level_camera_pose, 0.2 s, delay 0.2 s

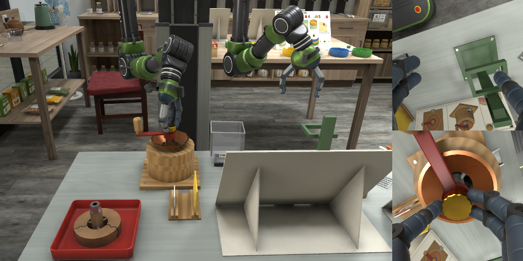R -75 438 958, 1 100 0, 34 0 94, 28, tips 0 -25 145, 12 20 146, -12 20 147. L 356 357 1078, -1 100 0, 94 1 -35, 92, tips 0 55 146, 12 -54 147, -12 -54 147. Base. Camera 1356, 1 43 90, 100 -1 0
R481610490501600500534500594028t500500500i500500500m500500500 L589589519499600500594501465092t500500500i500500500m500500500 B500500500

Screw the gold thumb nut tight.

R481609490501600500574499568013t500510497i500493497m500492498
